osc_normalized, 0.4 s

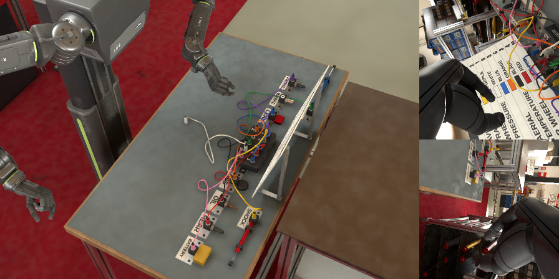R 156 -555 238, 44 -55 -71, 78 62 0, 12, tips 13 22 105, 13 57 105, 6 36 62, -8 34 56, -18 33 50. L 413 144 225, 83 31 -47, -35 94 0, 9, tips 13 -24 104, 13 -54 106, 6 -37 63, -8 -34 55, -18 -33 50. Base. Camera 900 -897 1381, -31 55 -78, 89 46 -3

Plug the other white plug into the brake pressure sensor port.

[0.000, 0.000, 0.000, 0.000, 0.000, 0.000, 0.69, 0.000, 0.000, 0.000, 0.000, 0.000, 0.000, 0.000, 0.000, 0.000, 0.000, 0.000, 0.000, 0.000, 0.000, 0.000, -0.186, -0.038, -0.096, -0.100, 0.191, 0.366, 0.77, 0.000, 0.000, 0.000, 0.000, 0.000, 0.000, 0.000, 0.000, 0.000, 0.000, 0.000, 0.000, 0.000, 0.000, 0.000, 0.000, 0.000, 0.000]
